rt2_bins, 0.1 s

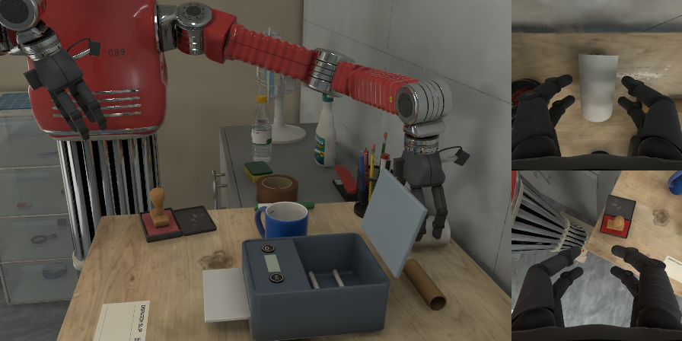R 356 28 226, -17 31 -94, 88 47 0, 44, tips 18 -30 147, 18 30 147, -18 30 146, -18 -31 146. L 507 650 53, 0 9 -100, 100 -3 0, 72, tips 18 44 147, 18 -44 147, -18 -43 147, -18 44 147. Camera 1278 237 494, -92 12 -38, 13 99 0

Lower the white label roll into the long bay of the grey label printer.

0 128 128 128 128 128 128 165 128 128 128 128 128 128 128 128 128 128 128 128 128 128 125 128 128 128 119 128 132 128 128 123 129 128 123 128 128 133 129
